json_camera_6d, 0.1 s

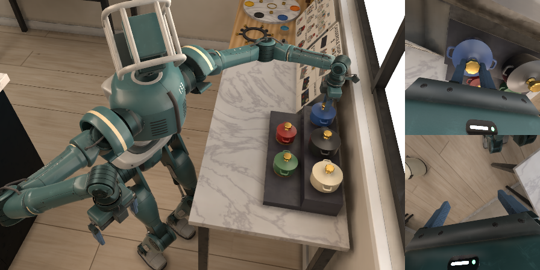R -231 243 971, -1 66 75, 63 -58 52, 110. L 518 -125 1493, -1 66 75, -9 75 -66, 31. Base. Camera 1216, 1 -66 -75
{"right": {"position": [-0.231, 0.243, 0.971], "rotation": [-0.778, -0.476, 0.411, 0.629, -0.581, 0.517], "gripper": 0.110}, "left": {"position": [0.518, -0.125, 1.493], "rotation": [0.996, 0.072, -0.054, -0.090, 0.747, -0.659], "gripper": 0.031}, "base": [0.000, 0.000, 0.000]}

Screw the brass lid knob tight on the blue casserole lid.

{"right": {"position": [-0.230, 0.243, 0.971], "rotation": [-0.778, -0.476, 0.410, 0.629, -0.581, 0.517], "gripper": 0.110}, "left": {"position": [0.518, -0.123, 1.494], "rotation": [0.996, 0.072, -0.054, -0.090, 0.748, -0.658], "gripper": 0.046}, "base": [0.000, 0.000, 0.000]}
